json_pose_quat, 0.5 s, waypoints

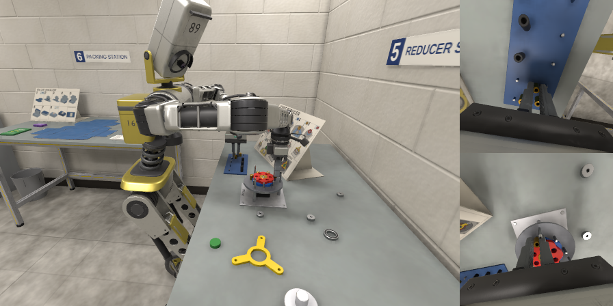R 453 -101 99, 0 0 -100, -10 -99 0, 13. L 305 235 31, 0 0 -100, -100 9 0, 13. Base. Camera 275 -854 485, 0 93 -38, 100 0 1
{"right": {"position": [0.453, -0.101, 0.099], "rotation": [0.001, -0.999, 0.050, 0.002], "gripper": 0.013}, "left": {"position": [0.305, 0.235, 0.031], "rotation": [0.002, -0.673, 0.740, 0.001], "gripper": 0.013}, "base": [0.000, 0.000, 0.000]}

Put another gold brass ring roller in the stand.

{"right": {"position": [0.453, -0.102, 0.084], "rotation": [0.000, -0.999, 0.050, 0.001], "gripper": 0.006}, "left": {"position": [0.305, 0.235, 0.029], "rotation": [0.002, -0.673, 0.740, 0.002], "gripper": 0.006}}
